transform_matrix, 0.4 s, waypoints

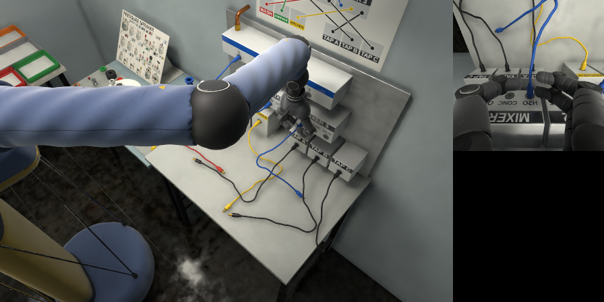R 902 -502 1048, 14 0 -99, -2 100 -1, 22, tips 0 -23 159, 15 22 160, -15 22 160. Base. Camera 254 -970 1961, 35 49 -80, 76 -64 -6
matrix: -0.990 -0.017 0.139 0.902 -0.018 1.000 -0.005 -0.502 -0.139 -0.007 -0.990 1.048; gripper: 0.022; thumb: 0.000 -0.023 0.159; index: 0.015 0.022 0.160; middle: -0.015 0.022 0.160
base: 0.000 0.000 0.000

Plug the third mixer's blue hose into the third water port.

matrix: -0.991 0.017 0.131 0.897 0.017 1.000 -0.003 -0.508 -0.131 0.000 -0.991 1.051; gripper: 0.024; thumb: 0.000 -0.024 0.159; index: 0.015 0.023 0.160; middle: -0.015 0.023 0.160
